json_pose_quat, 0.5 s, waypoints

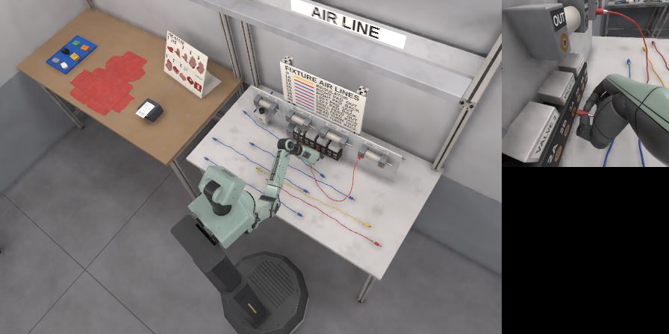R 719 192 46, 54 23 -81, 16 -97 -18, 1, tips 23 41 129, 25 67 131, 8 54 75, -14 52 68. Base. Camera -129 -599 1925, 24 46 -86, 73 -67 -15
{"arm": {"position": [0.719, 0.192, 0.046], "rotation": [0.109, -0.950, -0.050, -0.288], "gripper": 0.001, "thumb": [0.023, 0.041, 0.129], "index": [0.025, 0.067, 0.131], "middle": [0.008, 0.054, 0.075], "ring": [-0.014, 0.052, 0.068]}, "base": [0.000, 0.000, 0.000]}

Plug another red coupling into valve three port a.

{"arm": {"position": [0.724, 0.193, 0.046], "thumb": [0.025, 0.050, 0.125], "index": [0.027, 0.058, 0.126], "middle": [0.008, 0.055, 0.075], "ring": [-0.014, 0.052, 0.067]}}
